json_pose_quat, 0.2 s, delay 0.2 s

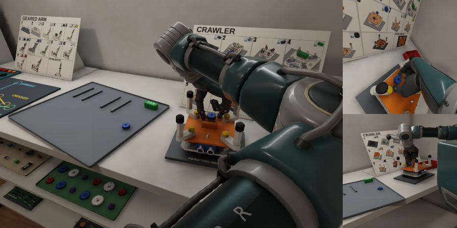R 592 15 81, 1 0 -100, 77 -63 0, 18, tips 15 24 124, 16 70 126, 7 43 74, -10 40 66, -22 39 59. Camera 171 -230 377, 62 59 -53, 68 -73 -1
{"arm": {"position": [0.592, 0.015, 0.081], "rotation": [0.001, -0.904, -0.428, -0.004], "gripper": 0.018, "thumb": [0.015, 0.024, 0.124], "index": [0.016, 0.070, 0.126], "middle": [0.007, 0.043, 0.074], "ring": [-0.010, 0.040, 0.066], "little": [-0.022, 0.039, 0.059]}}

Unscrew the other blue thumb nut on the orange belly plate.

{"arm": {"position": [0.592, 0.016, 0.080], "rotation": [0.001, -0.901, -0.434, -0.003], "gripper": 0.010, "thumb": [0.015, 0.029, 0.124], "index": [0.015, 0.065, 0.125], "middle": [0.006, 0.043, 0.074], "little": [-0.021, 0.039, 0.059]}}
